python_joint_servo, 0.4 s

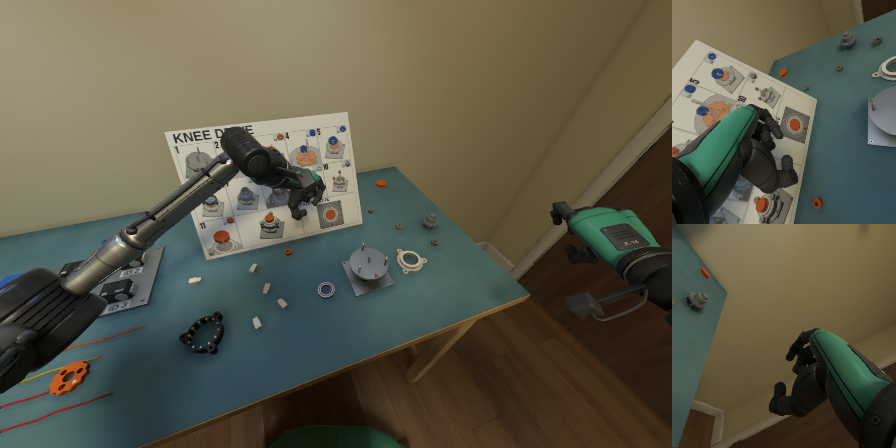R joints 114 119 -121 135 -1 -27 54, 455 -439 131, 61 -33 -71, 79 22 57, 22, tips 17 21 107, 17 73 108, 6 44 75, -10 40 66, -22 39 59. L joints 61 35 -48 105 51 -76 19, 554 67 107, 5 -2 -100, -84 54 -5, 15, tips 17 -26 107, 17 -68 108, 6 -44 74, -10 -40 66, -22 -39 60. Torso joints 243. Base. Head 1 36. Camera 143 0 450, 73 1 -68, 1 -100 0
right.servo_j([1.981, 2.079, -2.118, 2.353, -0.024, -0.472, 0.940])
right.gripper.move(0.022)
right.move_thumb(0.017, 0.021, 0.107)
right.move_index(0.017, 0.073, 0.108)
right.move_middle(0.006, 0.044, 0.075)
right.move_ring(-0.010, 0.040, 0.066)
right.move_little(-0.022, 0.039, 0.059)
left.servo_j([1.064, 0.613, -0.841, 1.829, 0.884, -1.323, 0.333])
left.gripper.move(0.015)
left.move_thumb(0.017, -0.026, 0.107)
left.move_index(0.017, -0.068, 0.108)
left.move_middle(0.006, -0.044, 0.074)
left.move_ring(-0.010, -0.040, 0.066)
left.move_little(-0.022, -0.039, 0.060)
torso.move(0.243)
base.move(0.000, 0.000, 0.000)
head.move(0.009, 0.627)

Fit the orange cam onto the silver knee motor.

right.servo_j([1.982, 2.078, -2.119, 2.352, -0.024, -0.472, 0.940])
right.move_index(0.016, 0.073, 0.108)
right.move_little(-0.021, 0.039, 0.060)
left.servo_j([1.054, 0.681, -0.781, 1.711, 1.337, -1.301, -0.366])
left.move_thumb(0.017, -0.025, 0.107)
left.move_index(0.017, -0.067, 0.108)
left.move_middle(0.006, -0.044, 0.075)
left.move_ring(-0.010, -0.040, 0.067)
